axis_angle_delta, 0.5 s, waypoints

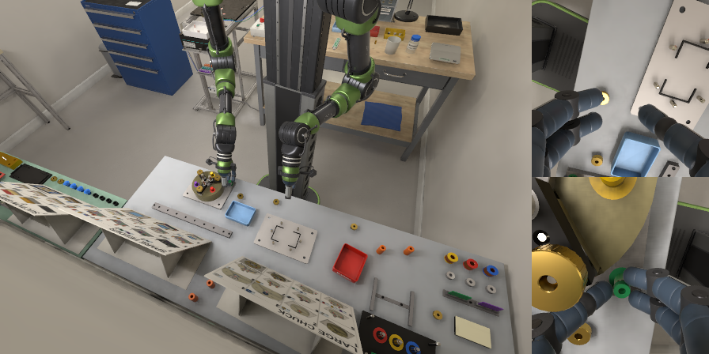R 312 -91 884, -1 0 -100, -96 -29 1, 11, tips 0 -15 146, 12 11 146, -12 14 147. L 302 199 1014, -1 0 -100, 94 34 -1, 30, tips 0 24 145, 12 -23 146, -12 -22 147. Base. Camera 762 405 1808, -48 -32 -81, -50 86 -4

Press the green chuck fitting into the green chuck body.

right position: 0.0 0.0 0.6; rotation: 0.00 0.43 -0.90 0.1; gripper: 1.4; thumb: 0.0 -0.1 0.0; index: 0.0 0.4 0.0; middle: 0.0 0.1 0.0
left position: 0.1 0.0 0.0; gripper: 3.0; thumb: 0.0 0.0 0.0; index: 0.0 0.0 0.0; middle: 0.0 0.0 0.0
base: 0.0 0.0 0.0
